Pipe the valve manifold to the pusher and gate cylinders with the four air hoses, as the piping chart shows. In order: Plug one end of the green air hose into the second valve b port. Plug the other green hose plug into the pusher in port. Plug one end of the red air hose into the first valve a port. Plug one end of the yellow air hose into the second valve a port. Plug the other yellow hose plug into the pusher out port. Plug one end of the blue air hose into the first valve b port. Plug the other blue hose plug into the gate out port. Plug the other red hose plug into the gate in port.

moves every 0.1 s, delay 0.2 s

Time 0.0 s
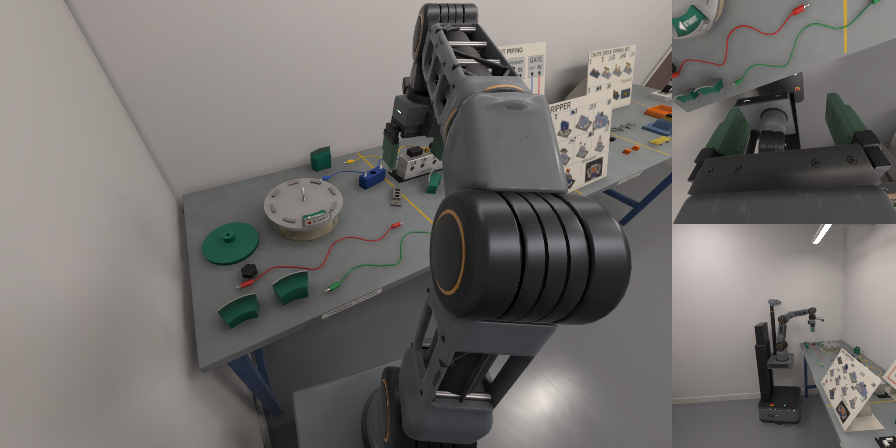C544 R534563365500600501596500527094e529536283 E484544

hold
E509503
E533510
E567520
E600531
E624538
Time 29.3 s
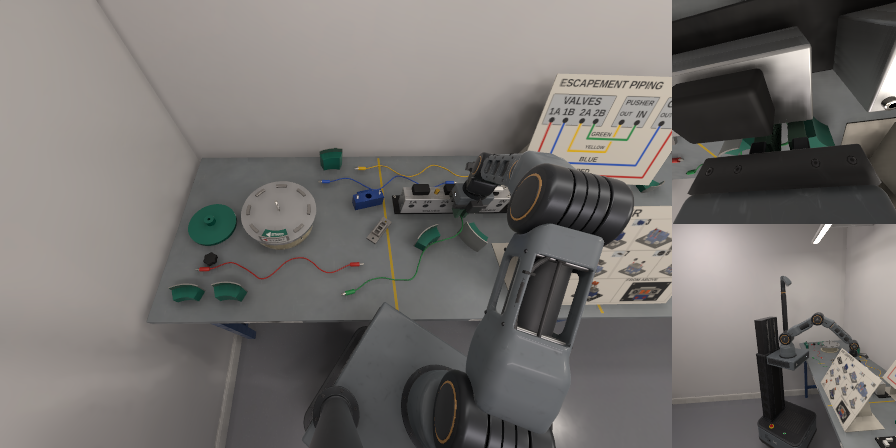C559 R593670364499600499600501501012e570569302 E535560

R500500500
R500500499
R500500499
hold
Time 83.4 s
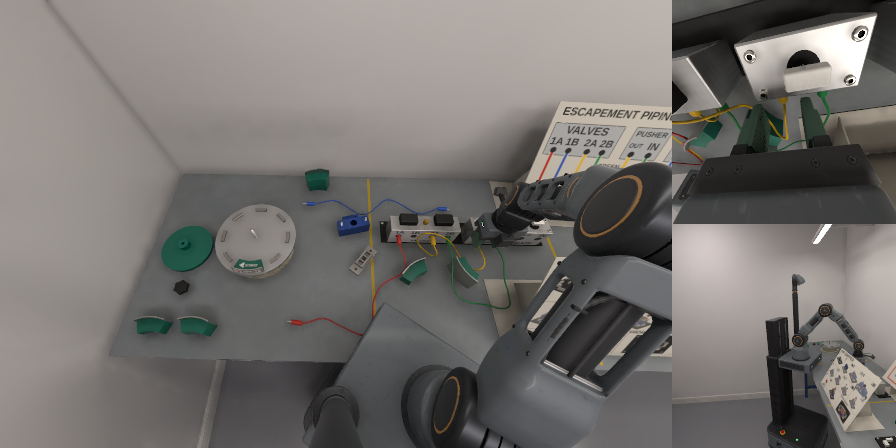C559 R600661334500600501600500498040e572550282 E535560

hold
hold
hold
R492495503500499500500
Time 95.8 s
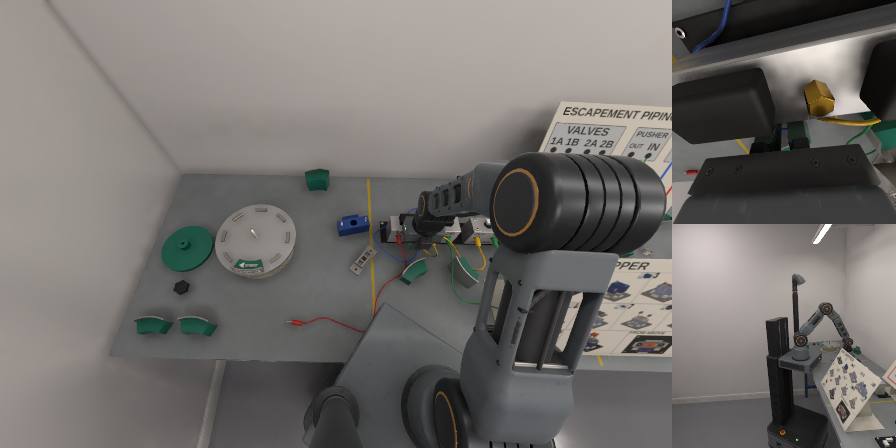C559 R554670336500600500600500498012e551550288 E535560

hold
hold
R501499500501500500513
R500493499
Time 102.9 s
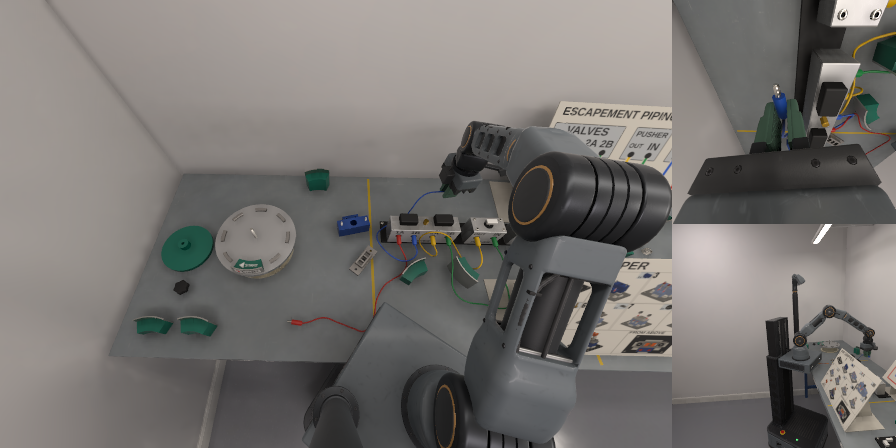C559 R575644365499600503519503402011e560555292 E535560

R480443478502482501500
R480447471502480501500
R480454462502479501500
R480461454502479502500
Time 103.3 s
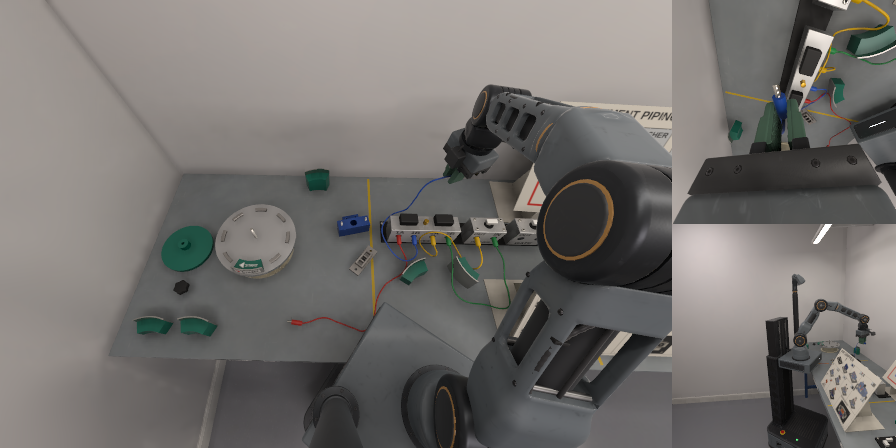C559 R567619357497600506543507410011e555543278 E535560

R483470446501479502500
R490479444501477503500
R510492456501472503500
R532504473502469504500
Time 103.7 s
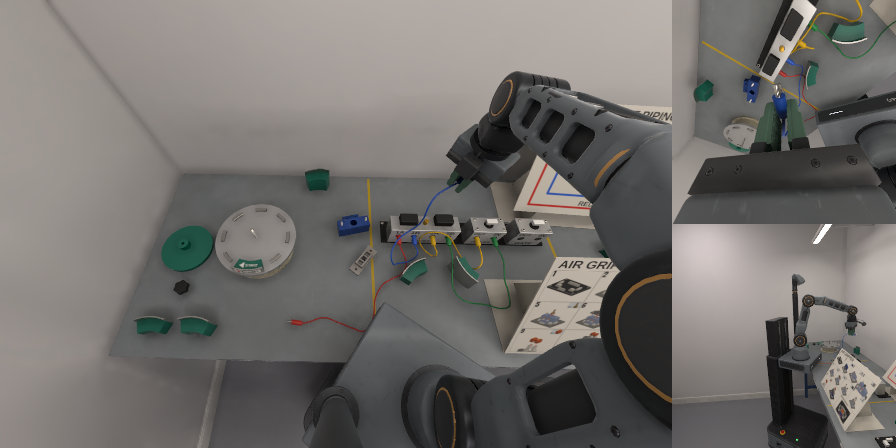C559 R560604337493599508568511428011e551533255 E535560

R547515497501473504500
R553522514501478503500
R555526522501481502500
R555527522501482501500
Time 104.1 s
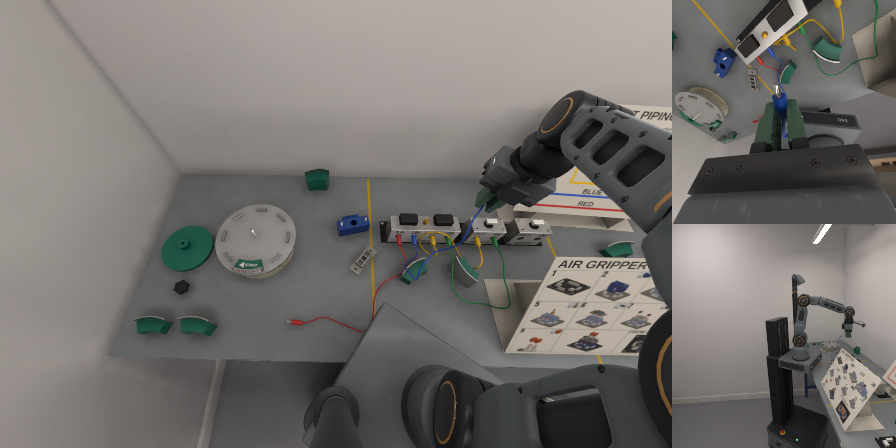C559 R573606329484599506590517460011e552532248 E535560

R555529519501482501500
R555531516501483502500
R556532512501486502500
R556533508501490500500
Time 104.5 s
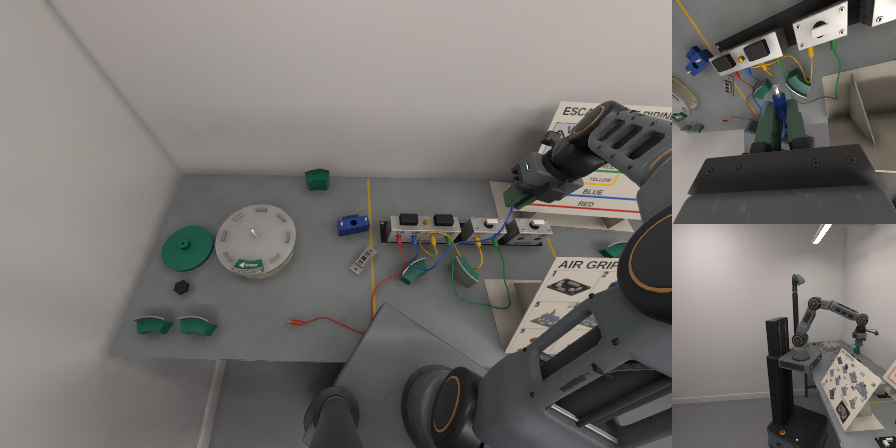C559 R596618337480598502597520486011e564538266 E535560

R555535505500494499500
R554537502
R553540498500500500500
R551541492
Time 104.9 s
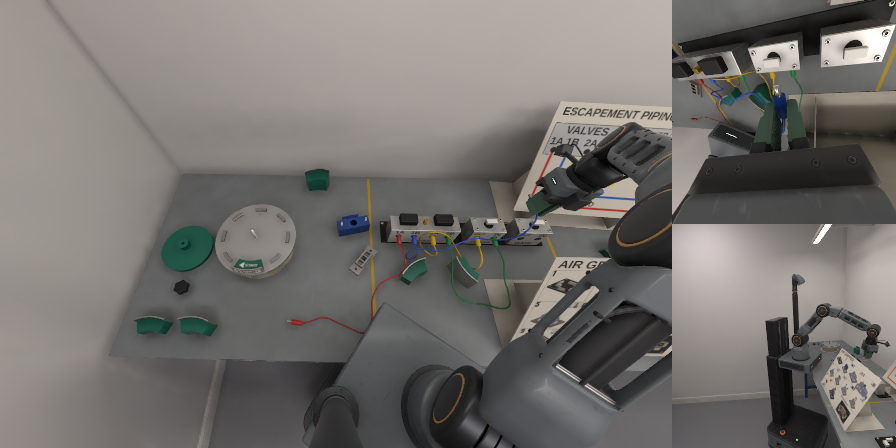C559 R620632341479598499598521499011e580550278 E535560

R542542483
R531542475
R518538475
R510532480
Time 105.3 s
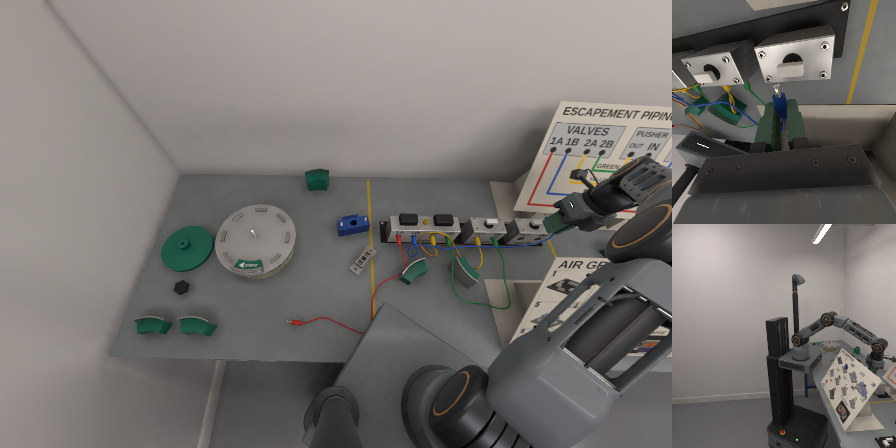C559 R639649336478598500598522499011e593564282 E535560

R505524488
R502517493
R501510497
R500505498
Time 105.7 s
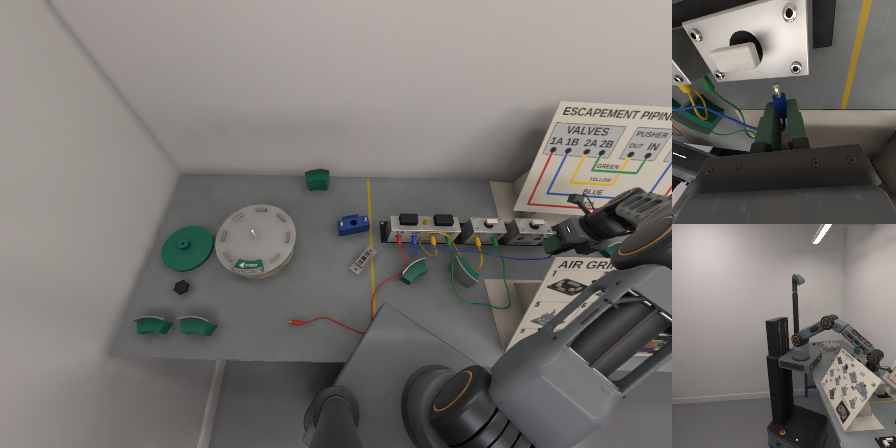C559 R643662328479598500598521499011e599569281 E535560

R500502499
hold
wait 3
R493504500
R485509499
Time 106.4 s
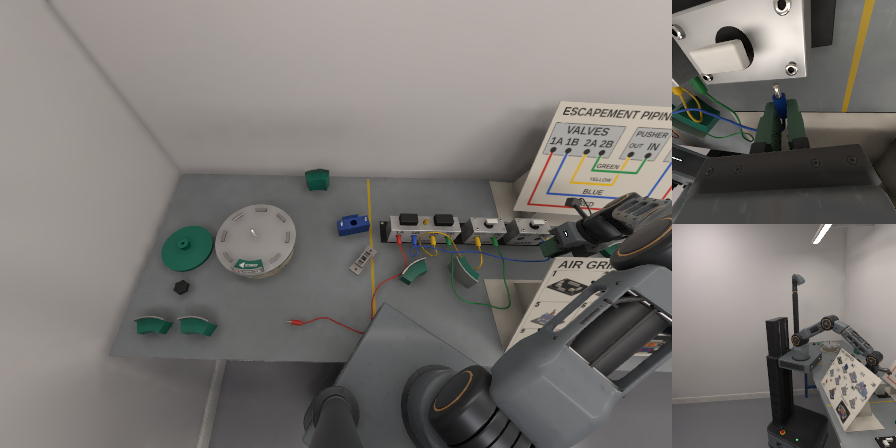C559 R643664328479598500598521499011e599570281 E535560

R479512499501500499500
R478512499
R483509501
R489506504
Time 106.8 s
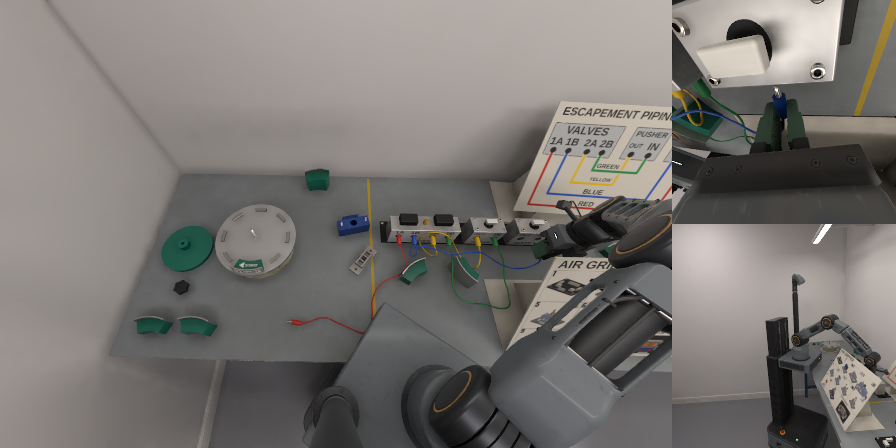C559 R638667327479598500598521499011e598568282 E535560

R495503505
R498501506500501500500
R500500507
R500500506
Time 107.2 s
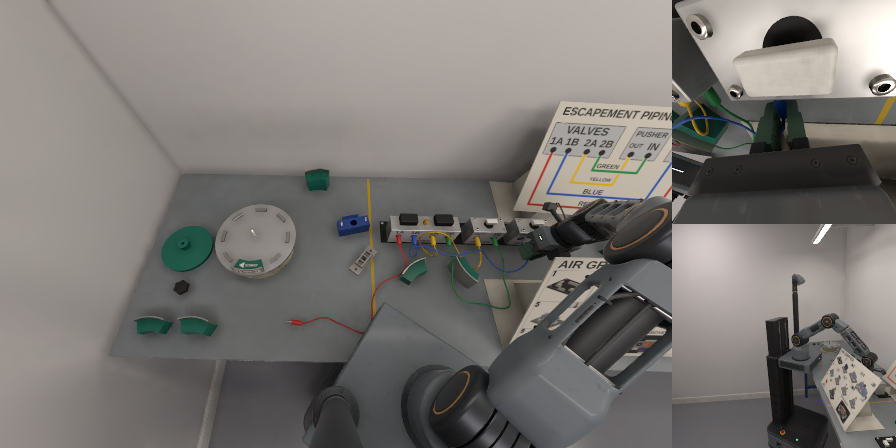C559 R632670328480598500598520499011e596567283 E535560

R500500506
R500500508
R500500507
hold
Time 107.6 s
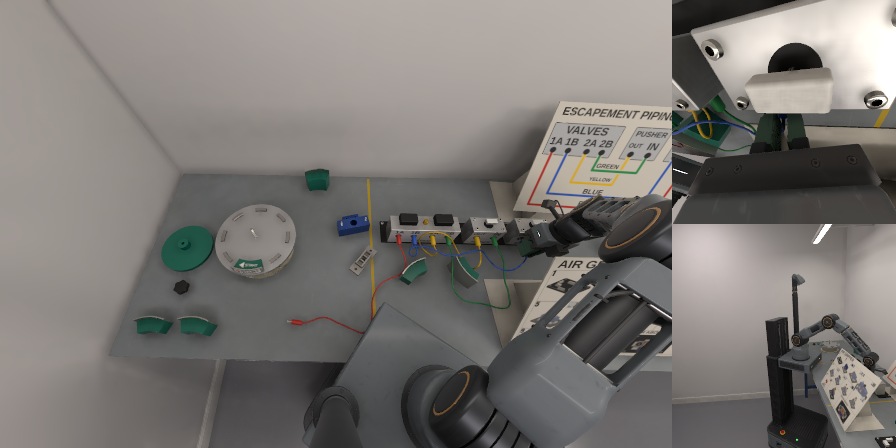C559 R632670331479598500598521498011e596568285 E535560

hold
R500500507
R500500511
R500500513
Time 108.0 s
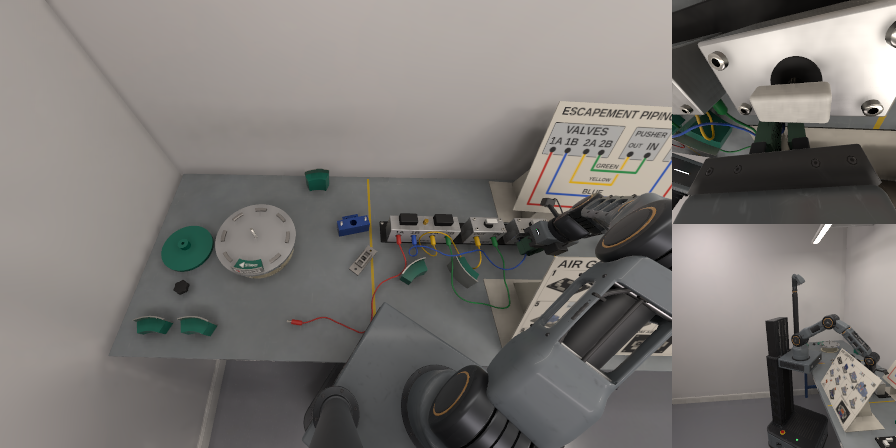C559 R632670332479598500598521498011e595569285 E535560

R500501514
R500500511
R500500510
R500500507
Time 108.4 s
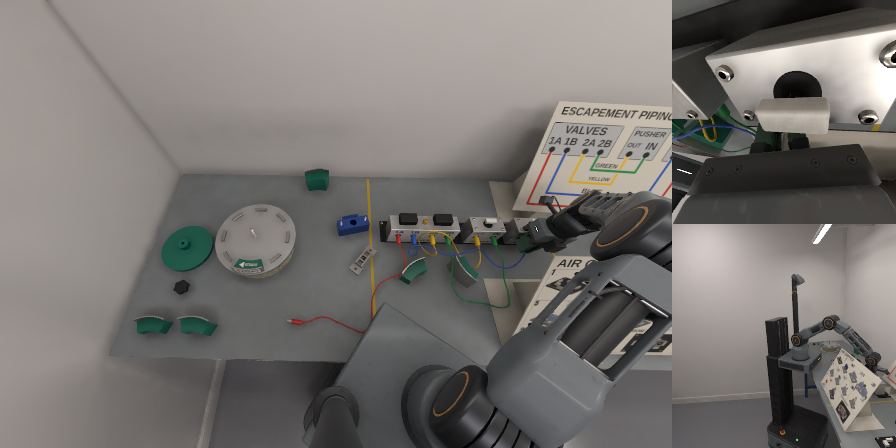C559 R632670334479598499598521498011e596570287 E535560

R500501503
R500500501
R500500500
R500500499
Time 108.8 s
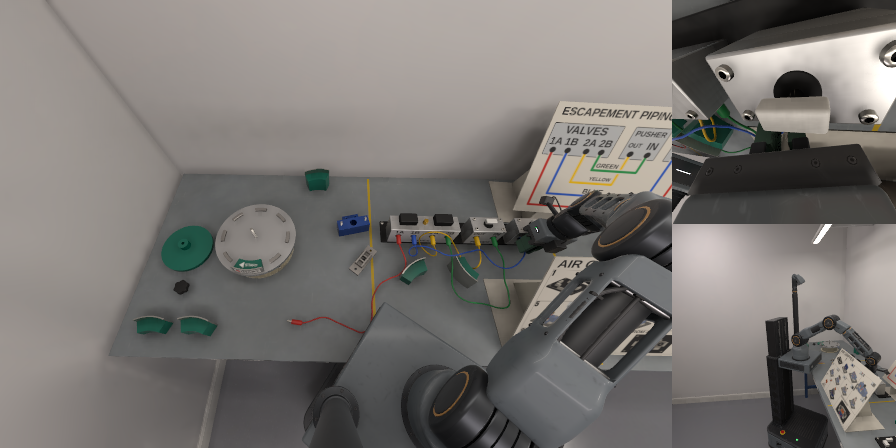C559 R632670333480598500598520498011e595570286 E535560

hold
hold
R500500501
R500500502500500500513
hold
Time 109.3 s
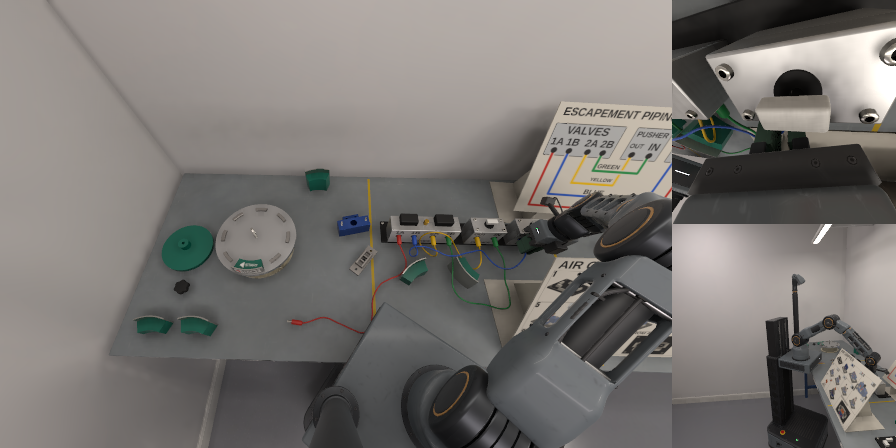C559 R633670333480598501598520498011e595569285 E535560

R500500502
R500500503
hold
hold
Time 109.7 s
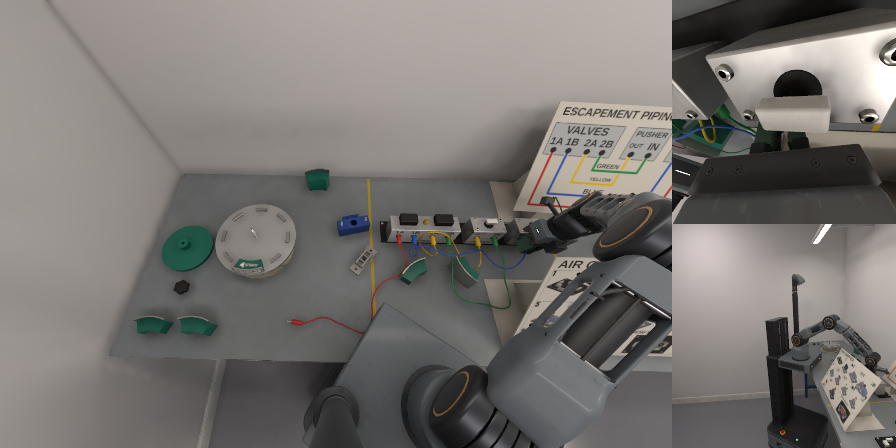C559 R633670333480598500598520498014e596569286 E535560

R500499499500500500513
R502493498
R503485497500500500507
R505477496
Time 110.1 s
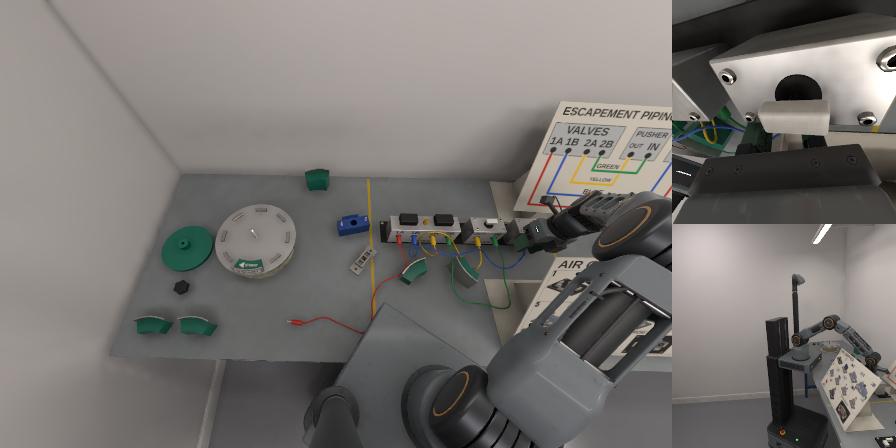C559 R633670334480598500598520498037e595570286 E535560

R506473497
R505476498
R503483499
R502491500
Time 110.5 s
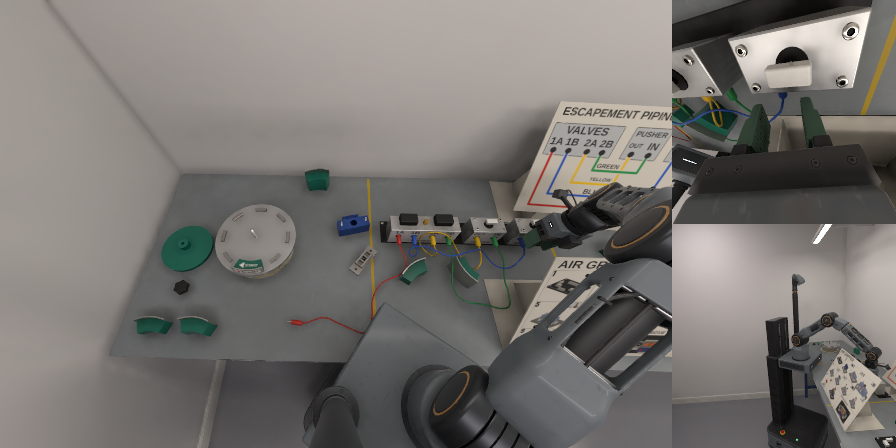C559 R635660332480598501598520498040e594565283 E535560

hold
hold
hold
R493494506
R484488511
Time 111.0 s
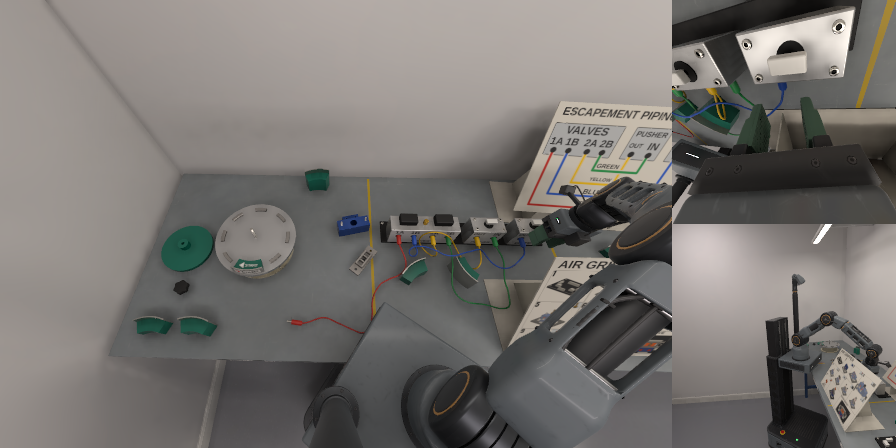C559 R635656332480598500598520498040e594563282 E535560

R468484513
R453484512500499500500
R442486509500498500500
R436490505500495500500
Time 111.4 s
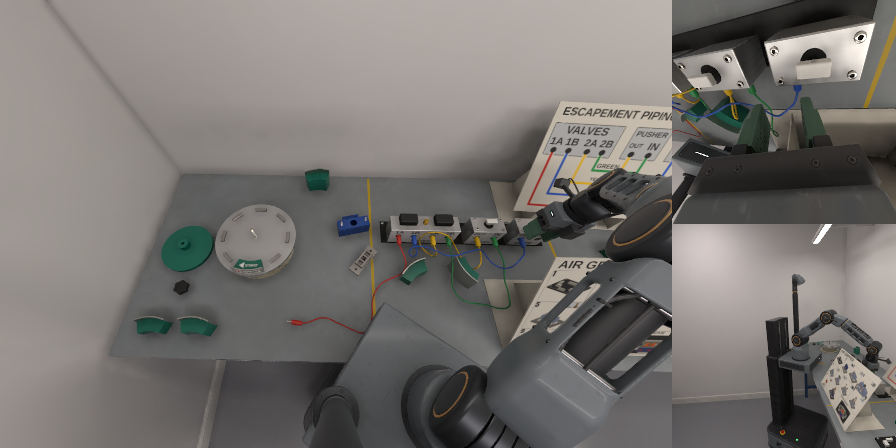C559 R628652336480598500598520498040e589560282 E535560

R433494502500490499500
R432496499500486499500
R433497496500483498500
R433497494501481498500
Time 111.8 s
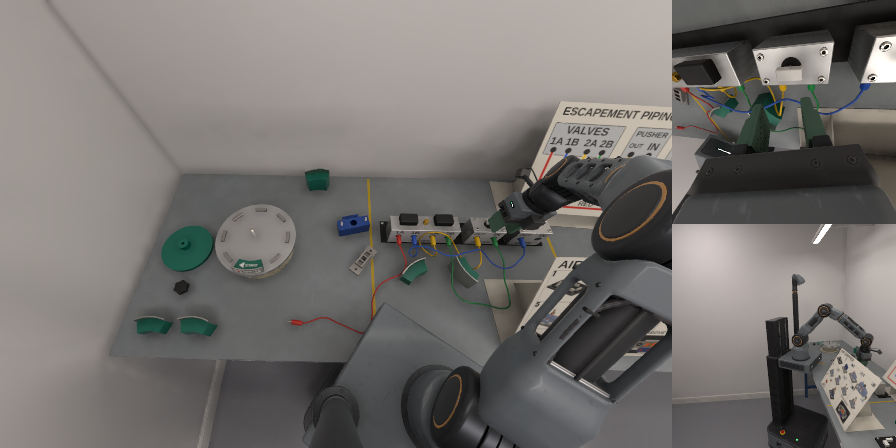C559 R602648338481598499598519506040e575550281 E535560

R433498492501481498500
R434499489501481498500
R435501486501481498500
R435502483501481499500
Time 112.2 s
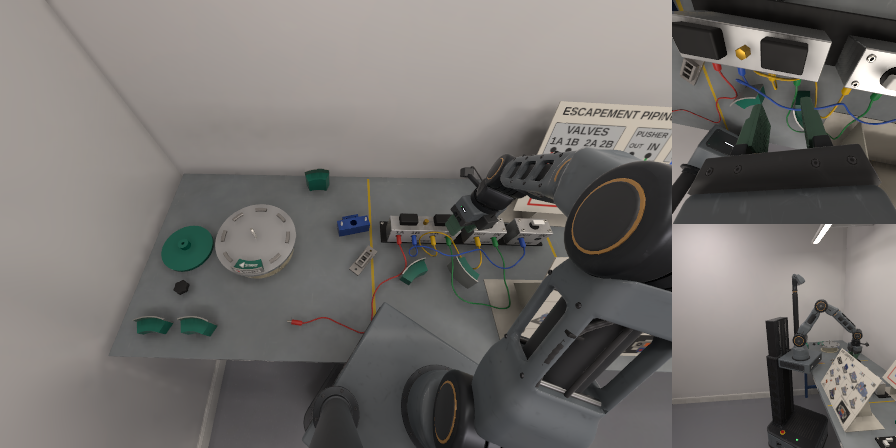C559 R573647336485599495594515531040e561543277 E535560

R436503480501481499500
R437503478501481498500
R438503477501481498500
R437504476501481499500
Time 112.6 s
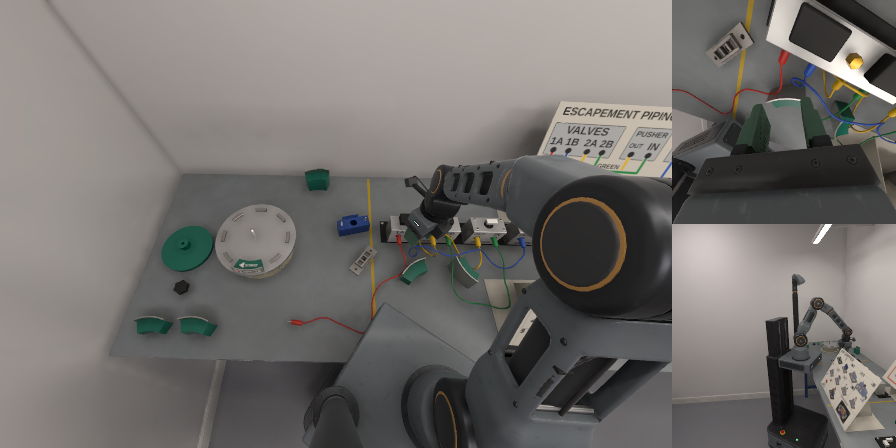C559 R545648329490599494582512556040e549539271 E535560

R437504476502481499500
R437504476502482499500
R438504476502483500500
R438506475502483500500
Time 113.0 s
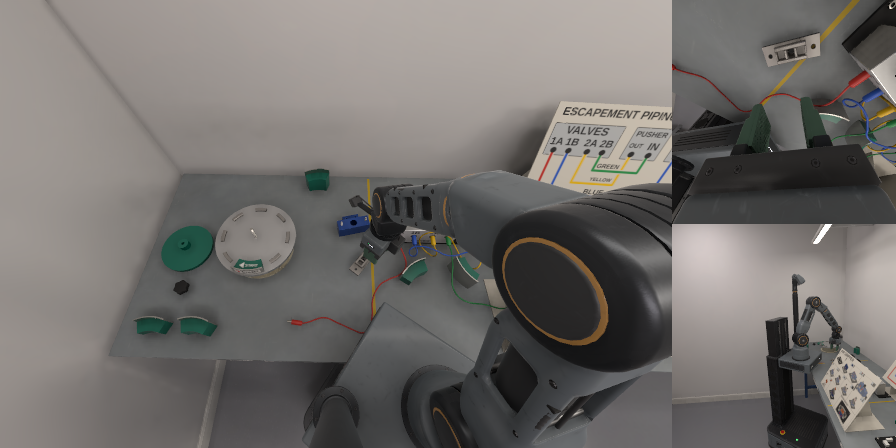C559 R518649319495600494563507577040e538537267 E535560

R441510472502482500500
R445515467502480499500
R454522462502479500500
R465528459502479500500
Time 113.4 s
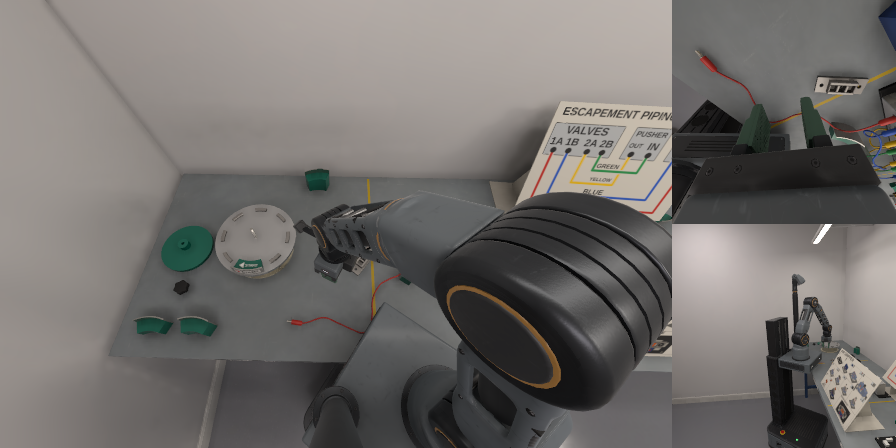C559 R492652307498600497542504591040e527539264 E535560

R478531458502483500500
R487531461501489501500
R493524470500494501500
R496516481
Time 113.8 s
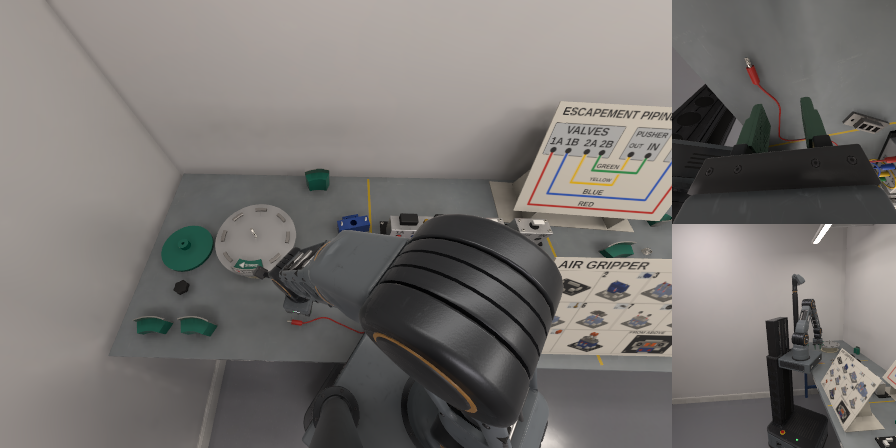C559 R477663290500600500514500599040e515543262 E535560

R498509491
R499505496
hold
R500500499
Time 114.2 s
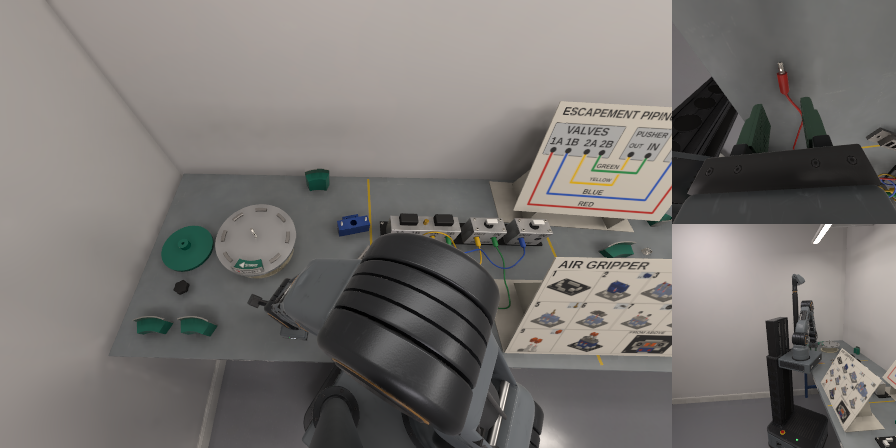C559 R475671281500600500509500600040e509546261 E535560

hold
hold
hold
R497508503500502500494
R494516505501504499488
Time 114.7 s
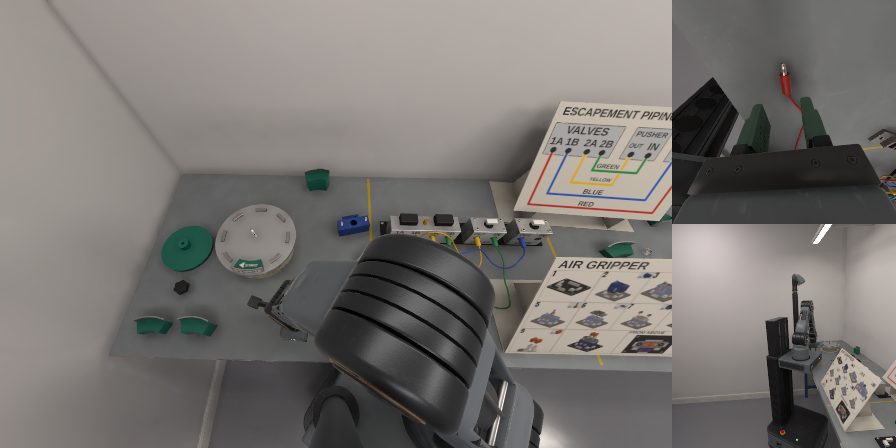C559 R474671280500600500509500600040e508546260 E535560

R494519504
R497518501500501500500
R500513500
R501508500
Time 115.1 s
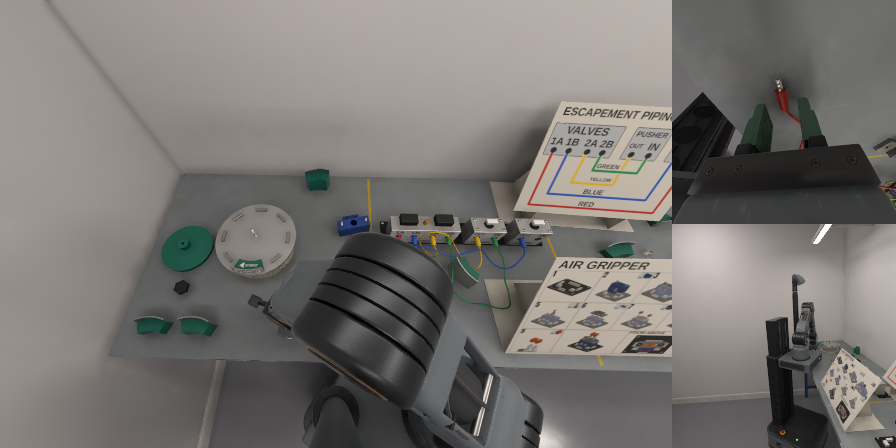C559 R473677282501600501513499599030e504550263 E535560

R500504500
R500504500
R500504500
R500503500
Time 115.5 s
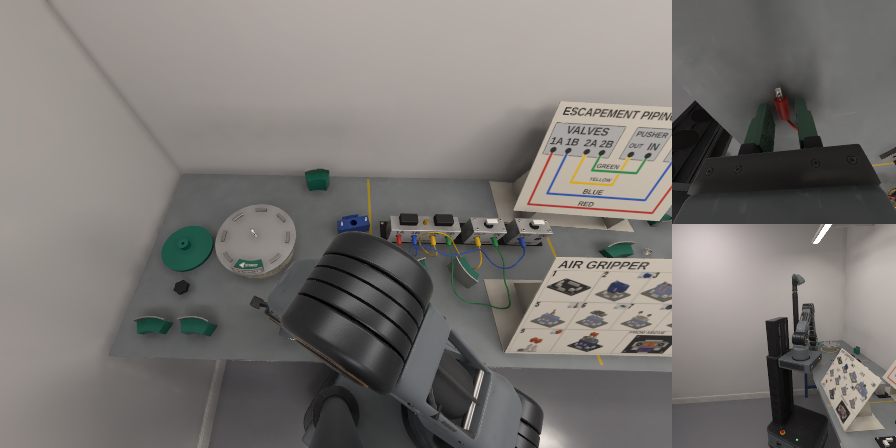C559 R472681282500600500513500599028e501553265 E535560

R500503500
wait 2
R500501500500500500494
R500500500500500500472
R500499500
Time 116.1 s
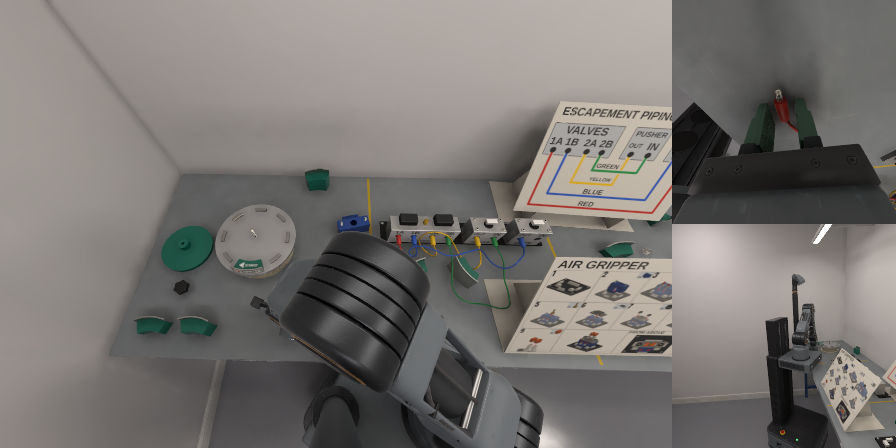C559 R472681282500600500513500599028e501553265 E535560

hold
hold
hold
hold
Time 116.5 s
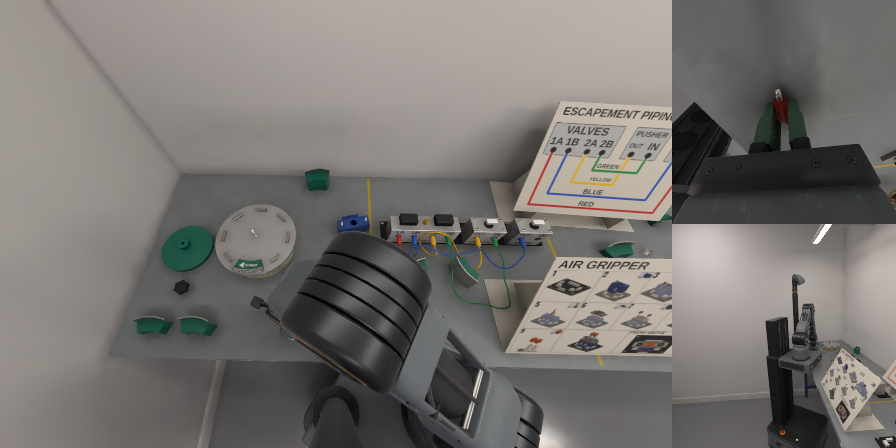C559 R473681282500600500513500599012e501553265 E535560

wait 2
R501490502
R502478504
R506463507500502500500
R509452511500505500500
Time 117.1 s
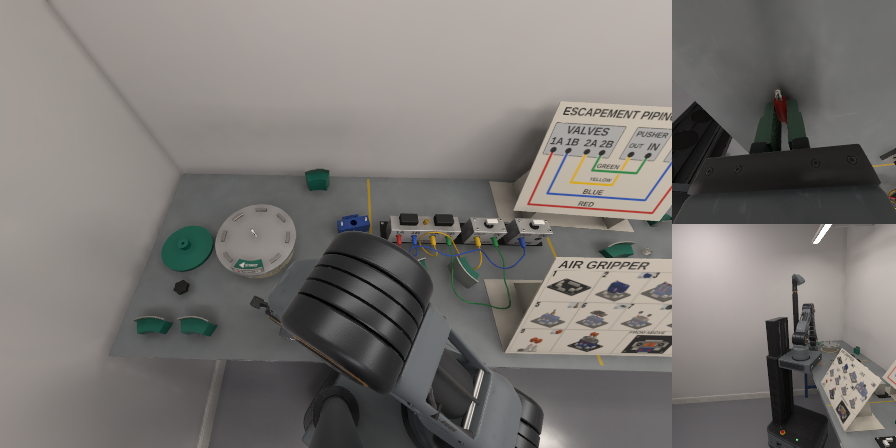C559 R473679282500600500513500599012e502552264 E535560

R513444516500509499500
R517441518500512499500
R519440520500513500500
R521440521500513500500
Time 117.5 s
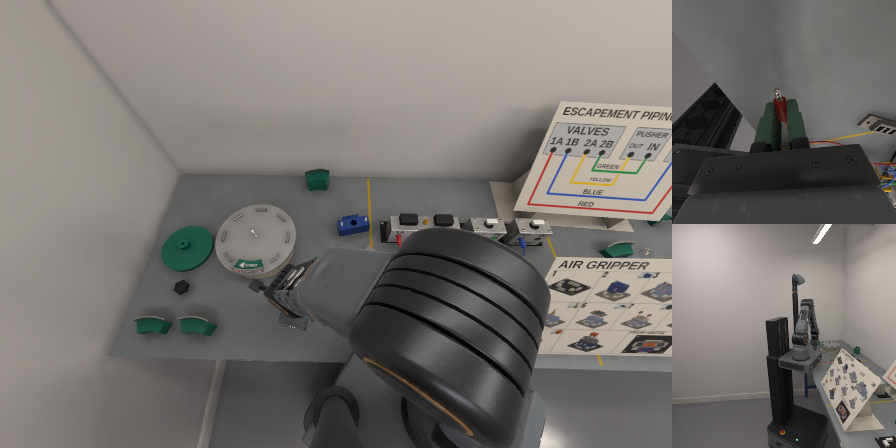C559 R476660287500600500520500598012e516541259 E535560

R524442523500515499500
R527444523500516499500
R531446523500516499500
R535448523500516499500
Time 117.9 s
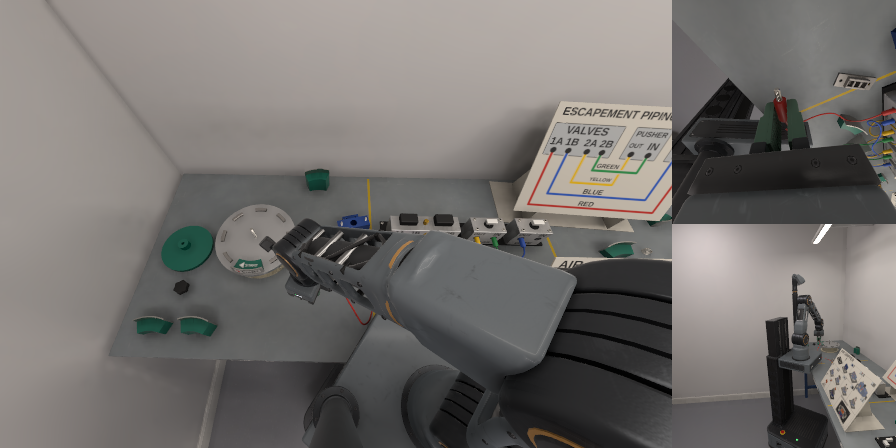C559 R485635296499600501539500592012e535533250 E535560

R539451524500517499500
R542453524500516499500
R545456524500516500500
R548459524500516500500
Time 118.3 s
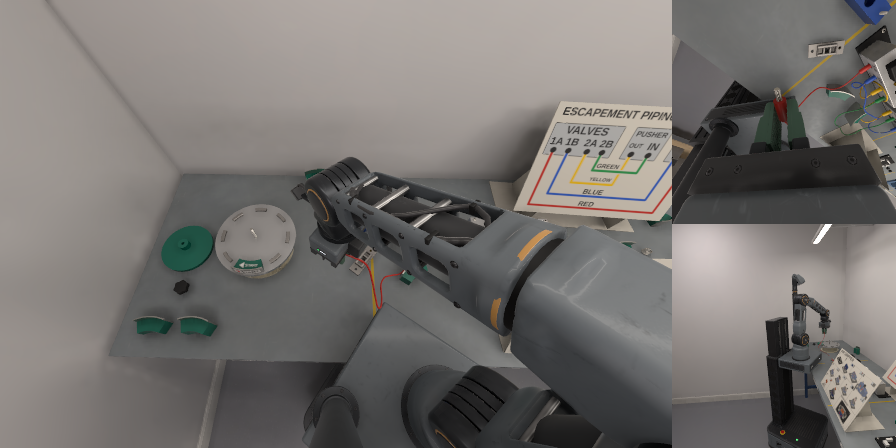C559 R500612305500600501560500580012e545531241 E535560

R551464524500516499500
R553468525500516499500
R557475524500517499500
R561484524500518499500
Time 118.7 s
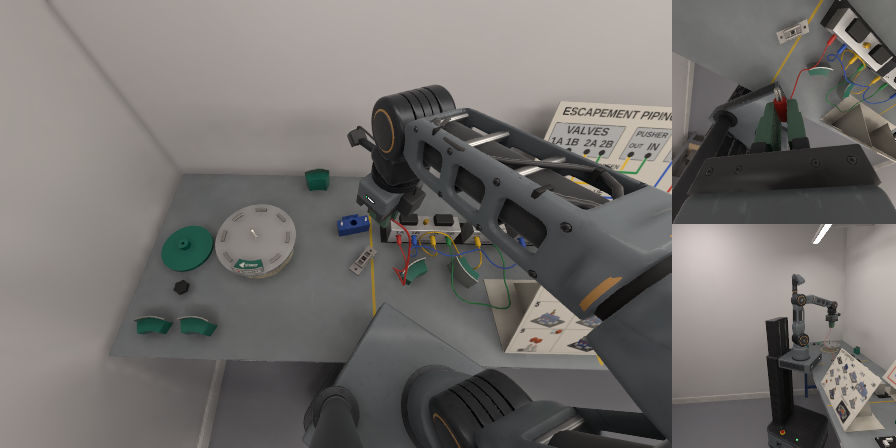C559 R520595315499600500576500564012e548531237 E535560

R563494523500518499500
R563502522500518499500
R563512520500518499500
R562520519500517499500
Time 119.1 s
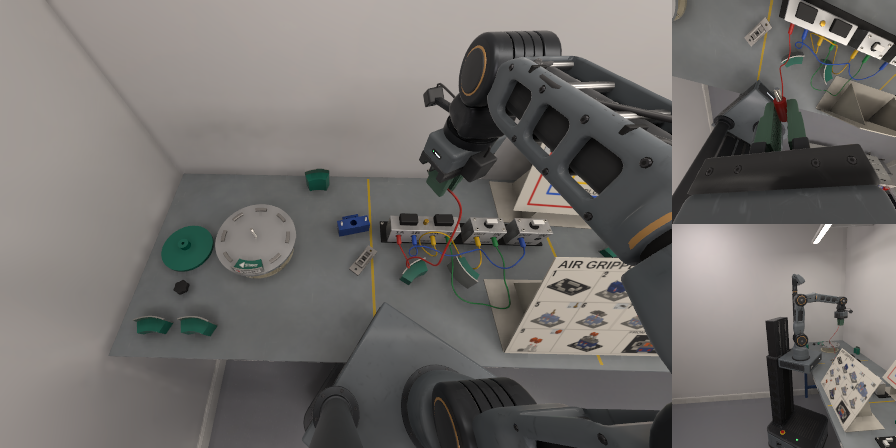C559 R545587325499600500590500543012e548531241 E535560

R561526517500516499500
R560530515500515499500
R559533513501515499500
R558534512501514499500
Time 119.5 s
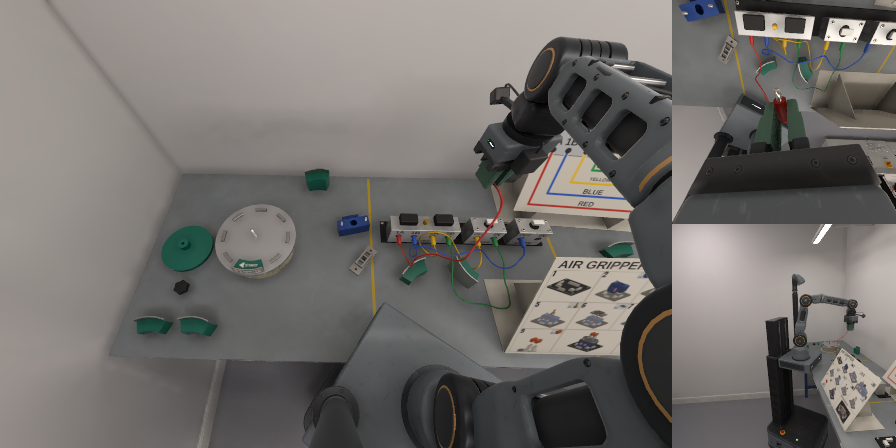C559 R571595333500600500598500519012e552532252 E535560

R557536510500510499500
R556538509500506500500
R556540507
R555541504
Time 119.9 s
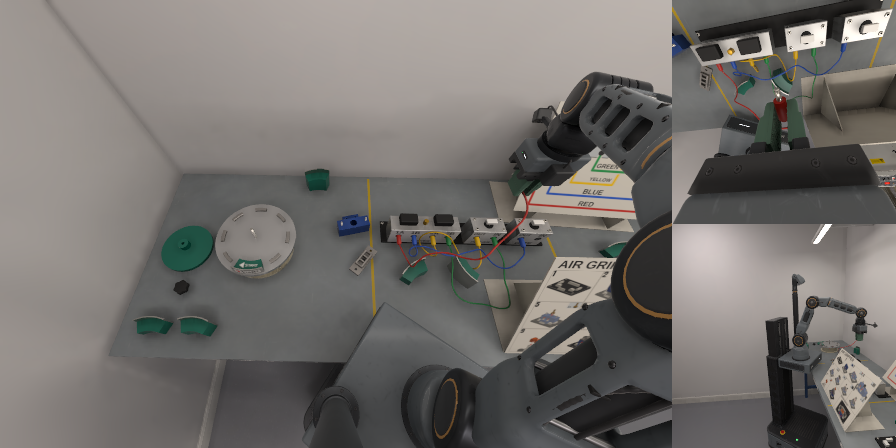C559 R595609338500600500600500501012e561537264 E535560

R553543501
R552544500
R551545497
R549547492
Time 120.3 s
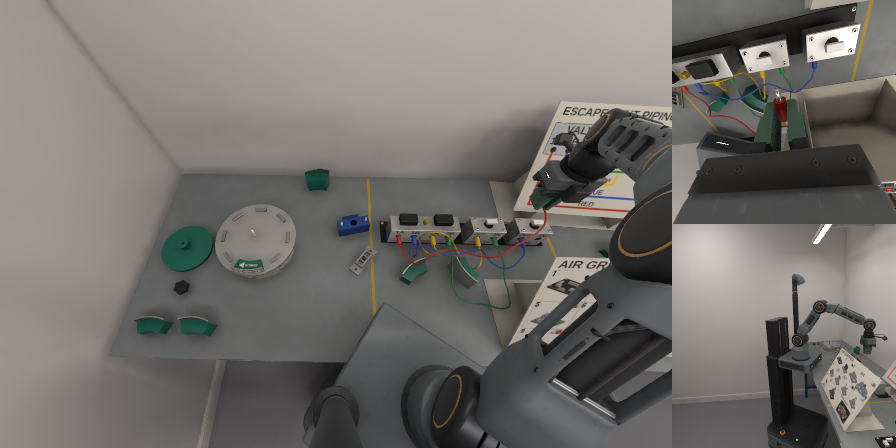C559 R618626340499600500600501499012e574546275 E535560

R542548484
R534548477
R522542475
R512536478
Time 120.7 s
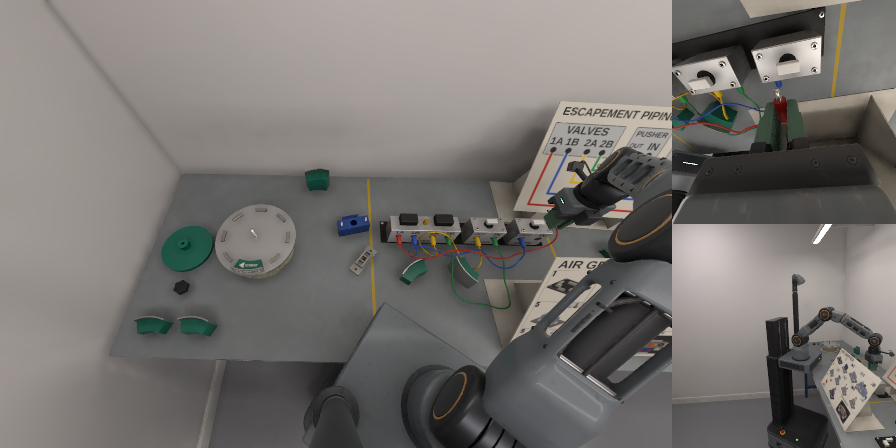C559 R638645337499600500600501498012e587557281 E535560

R506527486
R502520493
R501511498
R500506499
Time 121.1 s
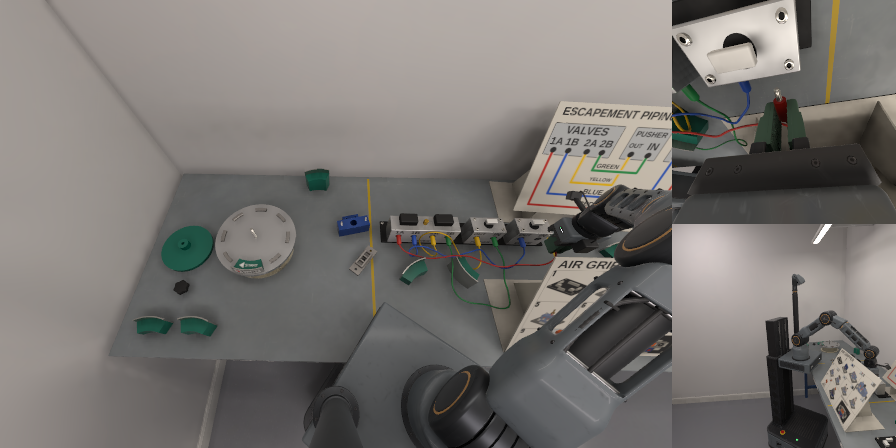C559 R645660328500600500600500498012e594563281 E535560

hold
hold
hold
hold
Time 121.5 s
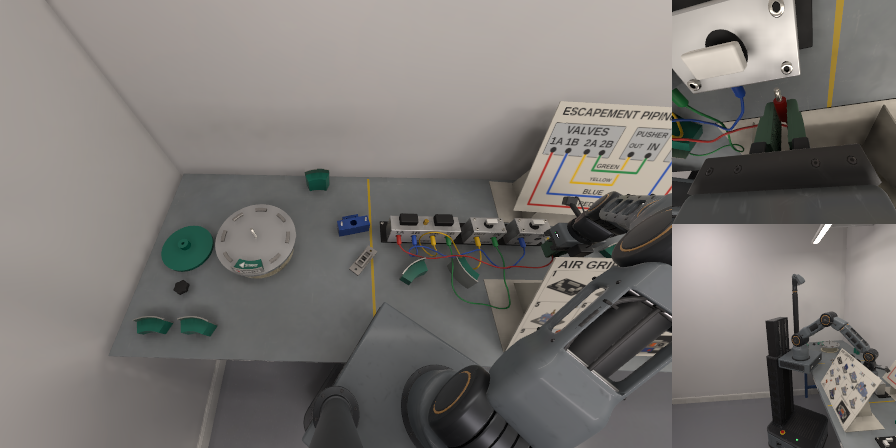C559 R645664328500600500600500498012e595564281 E535560

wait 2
R501508499
R501515499
R501516502
R500511505
R500505506
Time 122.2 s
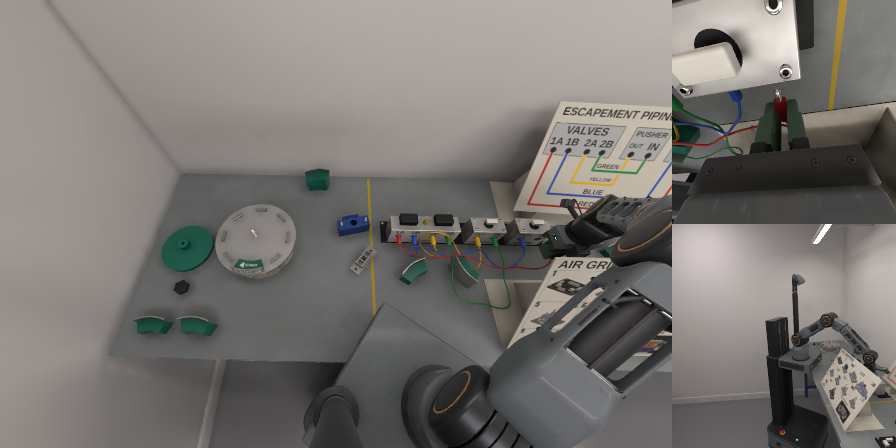C559 R645667327500600500600500498012e596566282 E535560

R500502505
R500500506
R500499507
R500500507
